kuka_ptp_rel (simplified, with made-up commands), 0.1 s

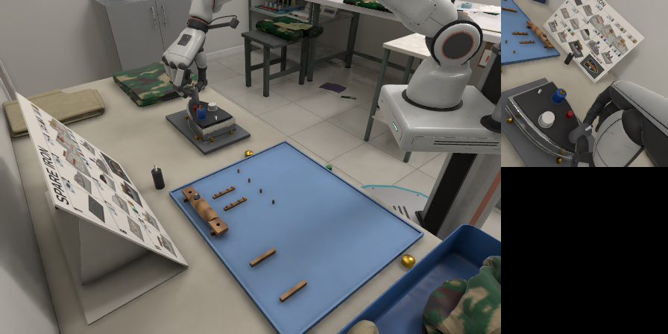R joints 10 53 57 19 74 -107, 804 8 97, 0 0 -100, 50 87 0, 9, tips 24 44 155, 25 86 156, 9 64 99, -14 59 87, -31 58 79. Torso joints 466. Base. Camera 537 955 551, 7 -79 -61, -100 -8 -2

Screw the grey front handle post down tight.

GRIP(15.9)
SET_thumb({thumb_x -1.1, thumb_y -1.3, thumb_z -0.3})
SET_index({index_x 0.2, index_y 1.4, index_z -0.4})
